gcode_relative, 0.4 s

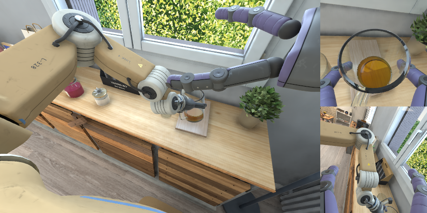R 300 54 513, 27 94 -20, 92 -19 34, 126, tips 0 -74 146, 0 74 147. L 533 70 172, 77 -25 -59, -15 -96 22, 86, tips 0 53 146, 0 -49 147. Camera 93 31 591, 63 28 -73, 40 -92 0

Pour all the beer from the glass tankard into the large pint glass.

T1 G91 G1 X-0.1 Y1.2 Z0.0
T2 G91 G1 X4.1 Y21.8 Z16.8 A-15.2 B2.7 C-0.6 S71.1
